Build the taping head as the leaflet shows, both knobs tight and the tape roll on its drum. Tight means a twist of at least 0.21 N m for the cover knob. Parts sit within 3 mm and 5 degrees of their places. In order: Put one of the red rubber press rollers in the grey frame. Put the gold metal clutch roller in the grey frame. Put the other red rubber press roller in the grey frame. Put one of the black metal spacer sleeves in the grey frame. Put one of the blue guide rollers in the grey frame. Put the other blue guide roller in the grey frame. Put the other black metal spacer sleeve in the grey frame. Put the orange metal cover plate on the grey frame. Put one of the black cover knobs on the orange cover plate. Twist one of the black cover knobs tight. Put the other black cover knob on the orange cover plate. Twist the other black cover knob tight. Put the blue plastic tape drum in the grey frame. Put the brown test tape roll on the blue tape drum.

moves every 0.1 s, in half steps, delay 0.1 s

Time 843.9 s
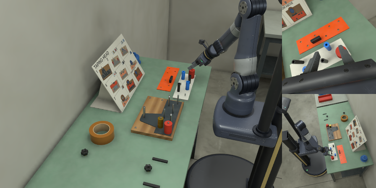C535 R579725641444574537555500583055e623609578

R511518518
R504506505
hold
hold
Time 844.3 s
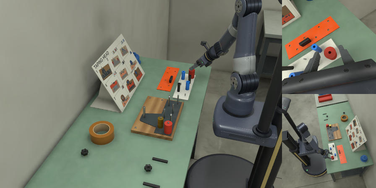C535 R580727644445574539558500582055e623609581

R496510502500502500500
R495522504
R493534502
R493538502
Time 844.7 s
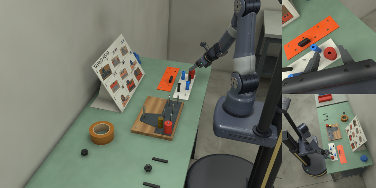C535 R579731644446574539558500581055e621611587

R495534504
R498526503
R499514502
hold
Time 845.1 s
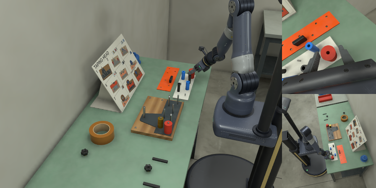C535 R578737645445574539558500581055e618614594

hold
R500498500500502500460
R500500500500502500460
R501500498500500500460
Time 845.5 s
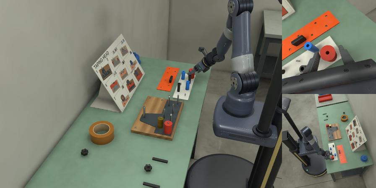C535 R578737645446574540559500581048e618614594

R501500498500500500460
R500498500500500500464
hold
hold
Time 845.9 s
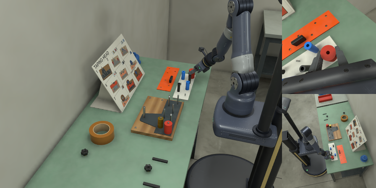C535 R578737645446574539559500581036e618614594

hold
R500484500
R500464500
R498436496
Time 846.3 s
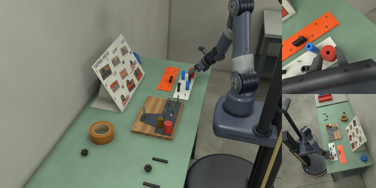C535 R578733645446574539559500581036e619612590

R493412492500496500500
R478408476500488500500
R461422455500482500500
R447450434500474500500
